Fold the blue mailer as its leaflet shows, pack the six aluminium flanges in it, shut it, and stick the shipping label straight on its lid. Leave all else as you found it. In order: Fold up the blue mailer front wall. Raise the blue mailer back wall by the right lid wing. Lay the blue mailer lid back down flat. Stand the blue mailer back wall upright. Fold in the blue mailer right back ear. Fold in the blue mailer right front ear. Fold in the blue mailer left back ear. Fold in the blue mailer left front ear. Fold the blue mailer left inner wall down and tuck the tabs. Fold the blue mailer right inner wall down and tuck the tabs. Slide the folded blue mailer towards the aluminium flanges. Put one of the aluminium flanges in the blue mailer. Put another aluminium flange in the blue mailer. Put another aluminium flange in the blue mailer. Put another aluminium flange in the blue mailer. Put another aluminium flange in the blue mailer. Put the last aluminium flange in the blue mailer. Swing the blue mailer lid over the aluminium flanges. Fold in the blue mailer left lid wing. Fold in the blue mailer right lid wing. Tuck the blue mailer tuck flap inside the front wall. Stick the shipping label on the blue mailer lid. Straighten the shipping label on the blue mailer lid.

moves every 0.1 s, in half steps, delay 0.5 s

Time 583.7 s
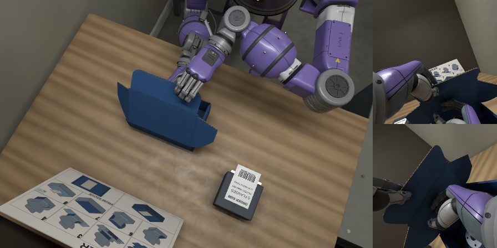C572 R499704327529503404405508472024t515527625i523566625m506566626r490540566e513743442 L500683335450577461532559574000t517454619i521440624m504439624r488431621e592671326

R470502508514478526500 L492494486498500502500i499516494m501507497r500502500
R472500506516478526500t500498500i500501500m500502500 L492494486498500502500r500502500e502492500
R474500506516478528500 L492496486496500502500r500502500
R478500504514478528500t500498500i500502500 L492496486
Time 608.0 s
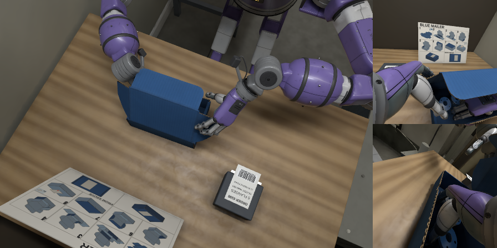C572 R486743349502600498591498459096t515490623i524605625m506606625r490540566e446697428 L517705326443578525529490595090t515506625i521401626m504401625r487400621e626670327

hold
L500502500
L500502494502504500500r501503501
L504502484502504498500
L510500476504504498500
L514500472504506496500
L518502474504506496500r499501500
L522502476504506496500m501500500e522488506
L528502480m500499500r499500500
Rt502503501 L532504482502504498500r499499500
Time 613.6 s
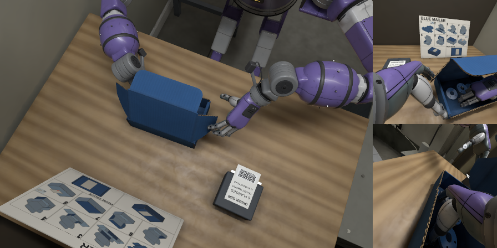C572 R486743349502600498591498459096t515490623i524605625m506607625r490540566e446697428 L527709327448579532535486593090t515506625i521402626m504401625r488401622e637671331

hold
Rt500503500
Rm500500501
Li501505501
Rt500503501
Rm500499501
hold
Rt500504501m500499501 Li501504501
hold
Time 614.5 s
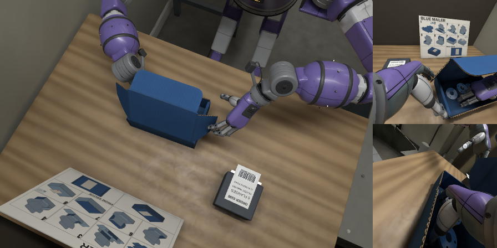C572 R486743349502600498591498459096t516490622i524605625m506608625r490540566e446697428 L527709327448579532535486593090t515506625i521401626m504401625r488401622e637671331

Rm500498501
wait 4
Rm500497501
Rt499504501
hold
hold
hold
Li500505501
Li500505500
Rm500496502
hold
Li501504501
hold
hold
L498500500500500500500
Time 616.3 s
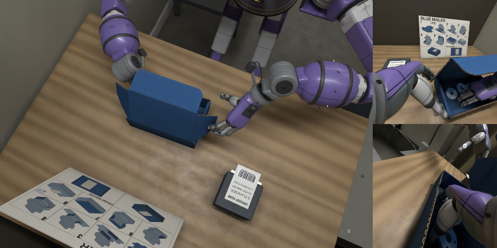C572 R486743349502600498591497458096t515489623i524605625m506607625r490540566e446697428 L527709327448579532535486593090t515506625i521401625m504401625r488401622e637671331

hold
Rm501496501
hold
Rm501495501 Li501504502
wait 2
Rt499503500
hold
Rt499504501
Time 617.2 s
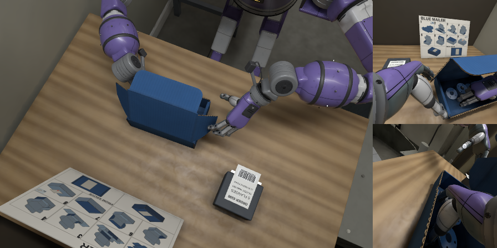C572 R486743349502600498591497458096t515489623i524605625m506607625r490540566e446697428 L527709327448579532535486593090t515506625i521401625m504401625r488401622e637671331

Li501504500
Rm500494501
hold
hold
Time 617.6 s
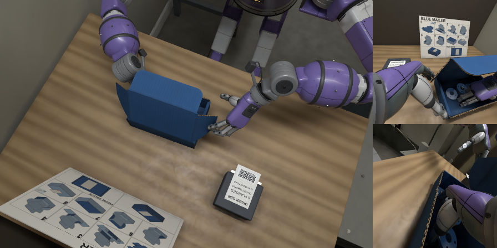C572 R486743349502600498591497458096t515489623i524605625m506607625r490540566e446697428 L527709327448579532535486593090t515506625i521401626m504401625r488401622e637671331

hold
Rm500494502 Li500503501
hold
R498516504
Rm501494502
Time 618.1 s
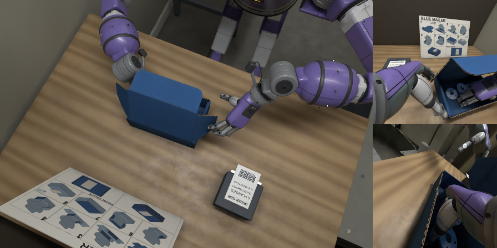C572 R486743349502600498591497458096t515489623i524605625m506607625r490540566e446697428 L527709327448579532535486593090t515506625i521401625m504401625r488401622e637671331

hold
Rt499503500
hold
hold
Rt499504501
hold
Rm501493502
Li501503500
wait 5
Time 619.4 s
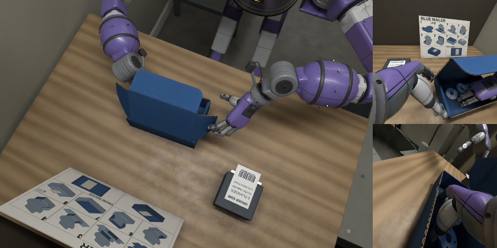C572 R486743349502600498591497458096t515489622i524605625m506607625r490540566e446697428 L527709327448579532535486593090t515506625i521401625m504401625r488401622e637671331

hold
Rm501493502 L496498502e498492500
L494498506500500502500i501503502
L492498506498498502500
R500518504 L490500506498496502500
L488498506i501504501
L486498506i501503500
L488498504
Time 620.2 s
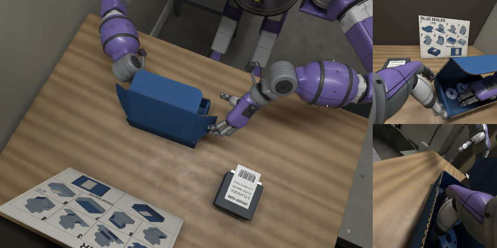C572 R486743349502600498591497458096t515489623i524605625m506607625r490540566e446697429 L527709327448579532535486593090t515506625i521401625m504401625r488401622e636670331

Rm500493501 L490500504500500502500
L494500502
Li501501500
hold
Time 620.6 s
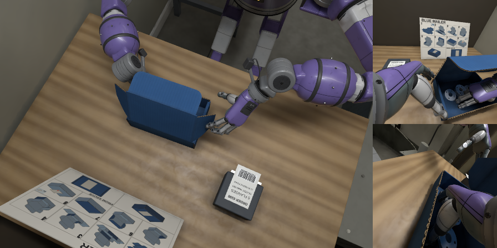C572 R486743349502600498591497458096t515489623i524605625m506606625r490540566e446697429 L525708328446579529533487594090t515506625i521402626m504401625r488401622e635670331

hold
Li502501500
hold
hold
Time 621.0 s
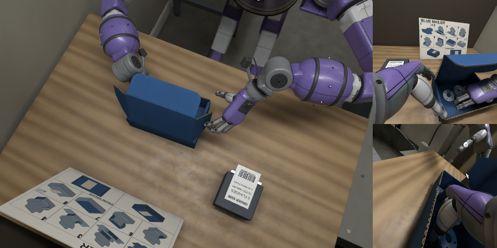C572 R486743349502600498591497458096t515489623i524605625m506606625r490540566e446697429 L524708328446579529532488594089t515506625i521402626m504401625r488401622e633671330

hold
Rm501492502 Li501501501
hold
hold
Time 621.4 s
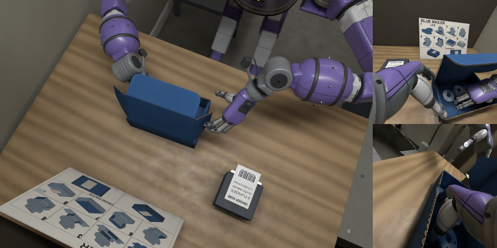C572 R486743349502600498591497458096t515489623i524605625m506606625r490540566e446697428 L524708328446579529532488594090t515506625i521401625m504401625r488401622e633671330

hold
hold
hold
hold
hold
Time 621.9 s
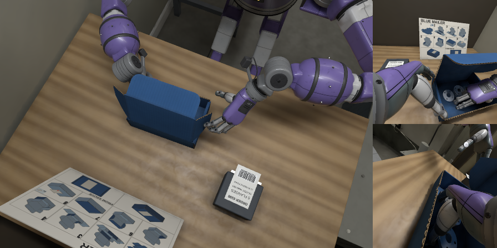C572 R486743349502600498591497458096t515489623i524605625m506606625r490540566e446697428 L524708328446579529532488594090t515506625i521401626m504401625r488401622e633670330

hold
hold
Rm501492503
Li502501500
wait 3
Rm500493501 Li501501500
hold
hold
Rt500504501
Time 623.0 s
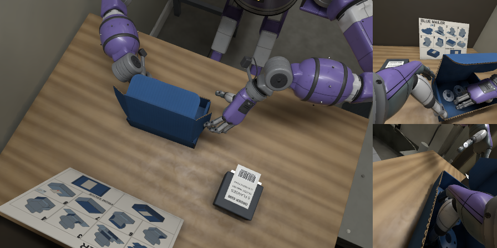C572 R486743349503600498591497458096t515489623i524605625m506606626r490540566e446697429 L524708329445579529532488594090t515506625i521401625m504401625r488401622e633671330

hold
hold
Li500502501
hold
hold
Rm501494501
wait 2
R498518504
hold
Li501501500
hold
L494500500
L492498500
L486496502498500500500
L482496504498498500500
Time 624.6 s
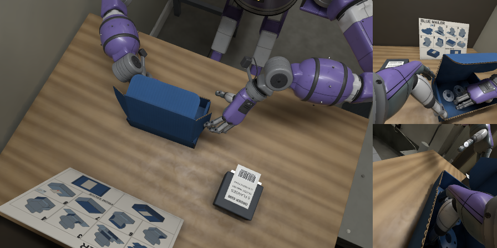C572 R486743349502600498591497458096t515489623i524605625m506606625r490540566e446697428 L524708328445579529533488594090t515506625i521401626m504401625r488401622e633671330

L480494504498498502500
L480494502
Rt500503500m500493502 L482494502500498502500
Rt500504501 L484494500
Rt500503500 L486496500
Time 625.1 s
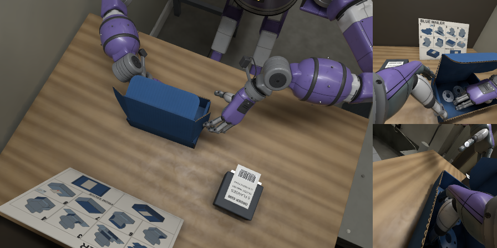C572 R486743349502600498591497458096t515489623i524605625m506606625r490540566e446697428 L523707329445579529532488594090t515506625i521401625m504401625r488401622e632670329

Rt500503501 L488496500498500502500
Li503501501
hold
hold
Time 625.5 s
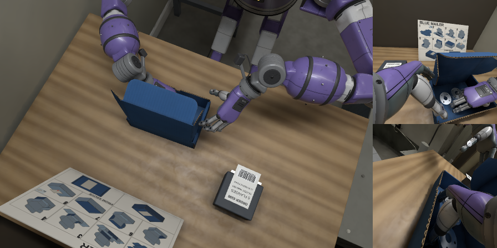C572 R486743349502600498591497458096t515489623i524605625m506606625r490540566e446697428 L519706329444578527530489595090t515506625i520401625m504401625r488401622e628671328

Li502501500
hold
hold
hold
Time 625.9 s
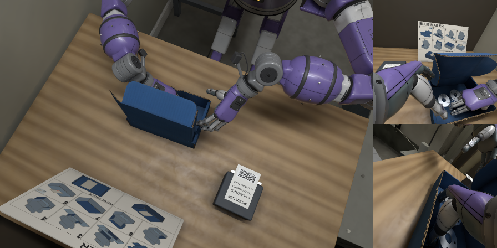C572 R486743349502600498591497459096t515489622i524605625m506606625r490540566e446697428 L517706329443578526530490595090t515506625i520401625m504401625r488401622e626671328

Li502501500
hold
hold
Rm501494503
hold
Rm501494502
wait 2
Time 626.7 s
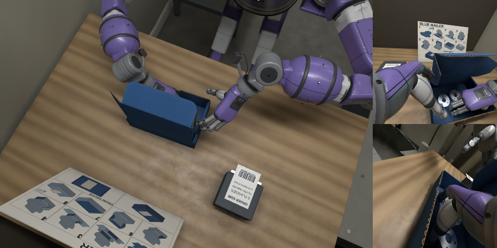C572 R486743349502600498591497459096t515489623i524605625m506606625r490540566e446697428 L517705329443578526530490595090t515506625i521401625m504401625r488401622e626671328

Rt500503501
hold
hold
Rt500503500
Rm500495501
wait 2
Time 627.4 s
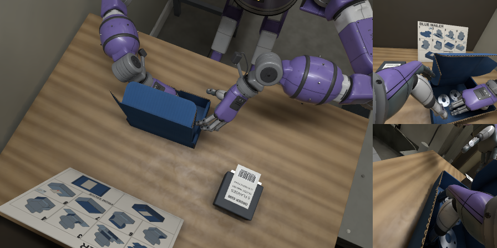C572 R486743349502600498591497458096t515489623i524605625m507606626r490540566e446697429 L517705329443578526530490595090t515506625i521401625m504401625r488401622e626671328

Li501501501
Rm500494501
hold
Li501500500
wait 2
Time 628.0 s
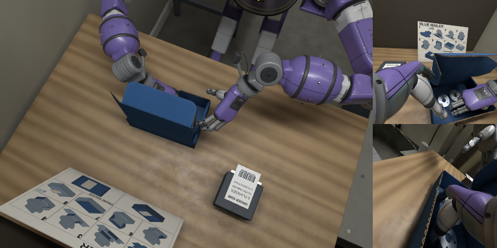C572 R486743349502600498591497458096t515490622i524605625m506607625r490540566e446697428 L517705329443578526530490595090t515506625i521401625m504401625r488401622e626671328

hold
hold
Li501500500
Li501500499
Rm500493502
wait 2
Rm501493502
hold
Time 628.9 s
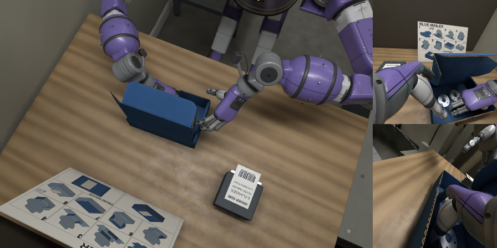C572 R486743349502600498591498459096t515489622i524605625m506607625r490540566e446697428 L517705329443578526530490595090t515506625i521401626m504401625r488401622e626671328

Li500500501
hold
hold
L498502498
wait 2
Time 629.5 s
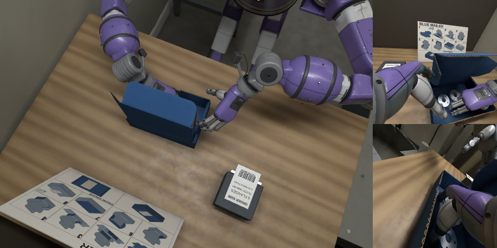C572 R486743349502600498591497459096t515489622i524605625m506606625r490540566e446697428 L517705329443578526530490595090t515506625i521401625m504401625r488401622e626671328

Rm500493503
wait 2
Rm500493502 Li501499499
hold
Rm500493501
hold
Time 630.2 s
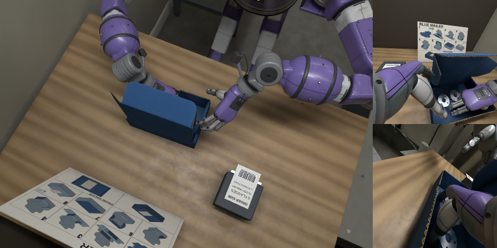C572 R486743349502600498591497458096t515489622i524605625m506606625r490540566e446697428 L517705329443578526530490595090t515506625i521401626m504401625r488401622e627671328

hold
hold
hold
hold
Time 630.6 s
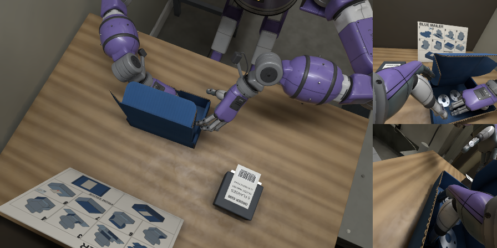C572 R486743349503600498591497459096t515489622i524605625m506606626r490540566e446697429 L517705329443578526530490595090t515506625i521401625m504401625r488401622e627671328

hold
Rm501493501
Li501500501
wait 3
Rt501503501
R498516504
L498500498
R498518504 L502500494500500498500
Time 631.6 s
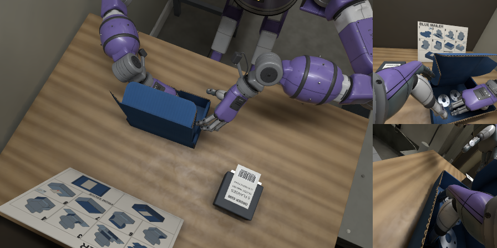C572 R486743349502600498591497459096t515489622i524605625m506606625r490540566e446697428 L517705329443578526530490595090t515506625i521401626m504401625r488401622e627671328

L506500488500500496500
Rm500493502 L510498482498500494500i501499499
L510496478i501499499e510484502
L512494474
L512494476500502498500i499500500
L506490480
L500486486500500500500
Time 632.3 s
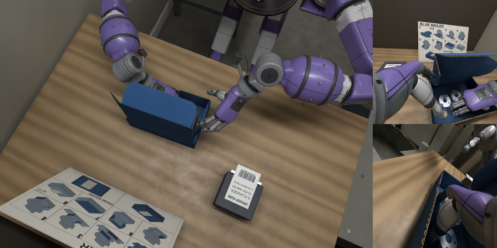C572 R486743349502600498591497459096t515489622i524605625m506606625r490540566e446697428 L518705328444579526530490595090t515506625i521401626m504401625r488401622e627670328

L498484492
Rt500503501 L496484494
L496488496
L496490498
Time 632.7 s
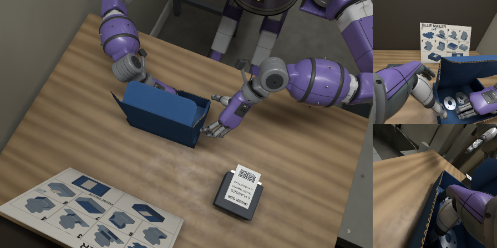C572 R486743349502600498591497459096t515489623i524605625m506606625r490540566e446697428 L521704323446580526530490595090t515506625i521400625m504401625r488401622e630667329

hold
hold
Rt500503500
hold
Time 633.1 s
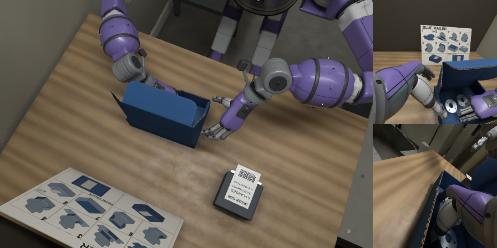C572 R486743349502600498591497459096t515489623i524605625m506606625r490540566e446697428 L521701321446580525530490595090t515506625i521401625m504401625r488401622e630666328

hold
Rm500493502
L498502498
hold
hold
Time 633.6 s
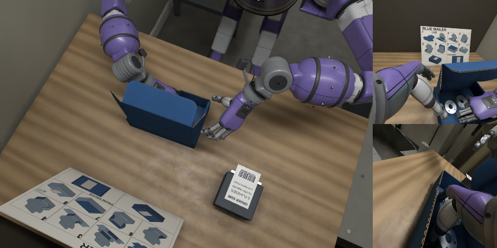C572 R486743349502600498591497459096t515489623i524605625m506606625r490540566e446697428 L521699321446580525530490595090t515506625i521401625m504401625r488401622e629666328

L500502498
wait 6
R500506502t500504501i500499500m500491502
R500490502t500505501m500489501
R498466502t500501501i500501500m501492502
R498442504502500500500t500499501i500502499m500498499
R498432506500504502500t500495500i500505499m500507499
R496432508498508504500t500499501i500501500m500505499
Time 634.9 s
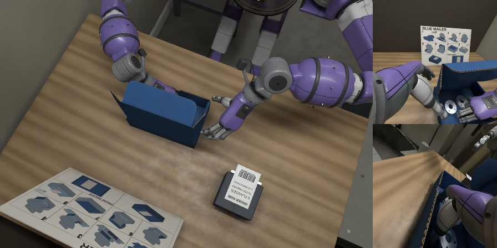C572 R486743349502600498591497459096t515490622i524605625m506607625r490540566e446697428 L521700321446580525530490595090t515506625i521401625m504401625r488401622e630666328

R490432512496512506500t500498500i500503499m500506499
R484436516496516506500m500502499
R480450516498518504500
R478468514500518502500t500501500i500499500
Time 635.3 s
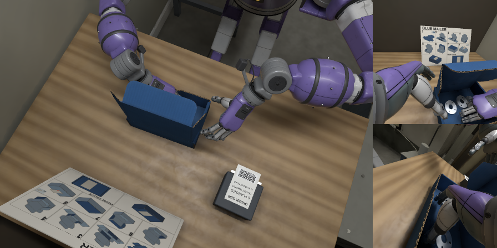C572 R486737350502600499591498459093t515492623i523602626m507598627r490540566e445694428 L520700321446580525530490595090t515506625i521401625m504401625r488401622e629666328

R476480512504520498500t500501500i500499500
R476484510506520496500m500499500
R476486510506522496500
R474488510506522496500
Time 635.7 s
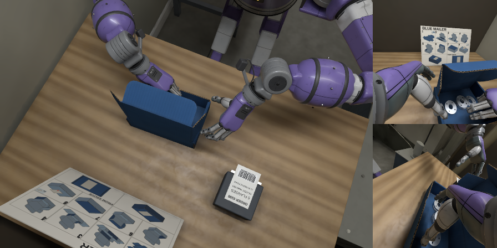C572 R484722352497600497587501451096t515490624i523604625m506604625r490540566e442688432 L520700321446580526530490595090t515506625i521401625m504401625r488401622e630666328

R474490512506522494500
R474492512506520494500
R472492512506520496500
R472494510506522496500t500501500i500499500m500499500
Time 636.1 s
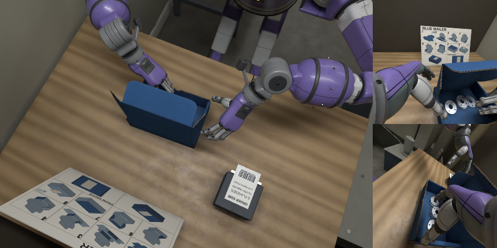C572 R479717355498600499579501439096t515490624i523603625m506604625r490540566e441684437 L520700321446580525530490595090t515506625i521401625m504401625r488401622e630666328

R474494510506522496500
R474494512506520496500
R474494510506520496500
R474494508506522496500
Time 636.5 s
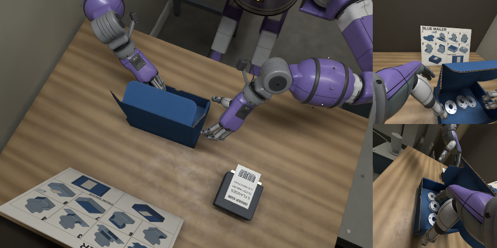C572 R473714357502600504568502427096t515490624i523603625m506603625r490540566e440681442 L520700321446580525530490595090t515506625i521401625m504401625r488401622e630666328

R474494508504522496500t500500501
R474492510504522496500
R478492508506522494500
R478494506506522494500t500501500i500499500m500499500
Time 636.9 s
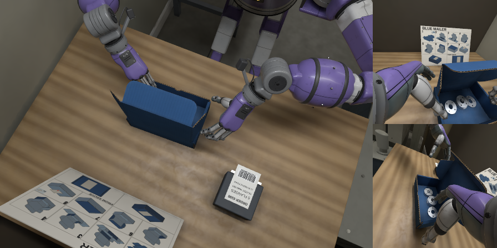C572 R467713360506599508555504416096t515491624i523602625m506603625r490540566e440677447 L520700321446580525530490595090t515506625i521401625m504401625r488401622e630666328

R478494506506520494500
R478492506504520492500
R478492504502520490500
R478492502502520490500t500501500m500499500
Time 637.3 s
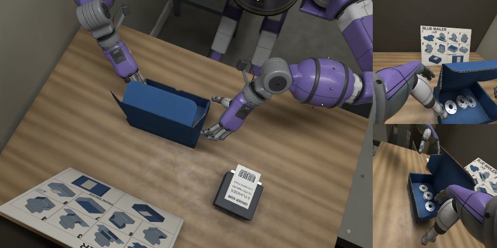C572 R462711362510599510542505409096t515491624i523602625m506603625r490540566e440675450 L520700321446580525530490595090t515506625i521401625m504401625r488401622e630666328

R480492502502520490500
R478492502502520490500
R478492502502520490500
R480494500502518490500i501499500m500499500
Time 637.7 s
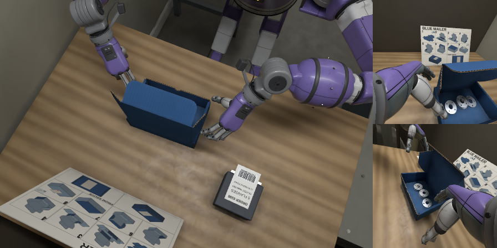C572 R457709363518598512526507404095t515492624i523601625m506602625r490540566e440673453 L520700321446580525530490595090t515506625i521401625m504401625r488401622e630666328

R480494498502520490500
R480492496502520490500
R480492496502520490500
R480494496502520490500t499501500
